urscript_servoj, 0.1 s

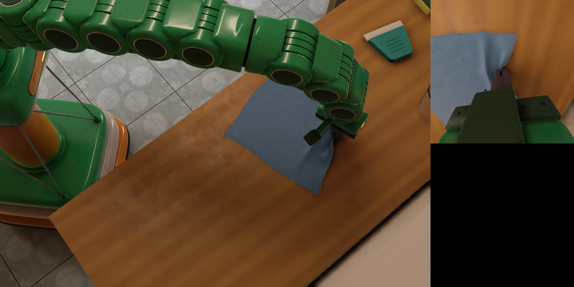R joints 9 26 -1 5 6 26 -66, 914 -78 17, 11 8 -99, 85 -52 6, 2. Camera 726 -562 1073, -8 37 -92, 99 11 -4
servoj([0.1499, 0.4465, -0.0190, 0.0850, 0.0989, 0.4524, -1.1581])
rq_move(248)

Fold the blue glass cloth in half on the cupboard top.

servoj([0.2534, 0.4060, -0.1070, 0.1508, 0.1164, 0.3686, -1.1225])
rq_move(247)
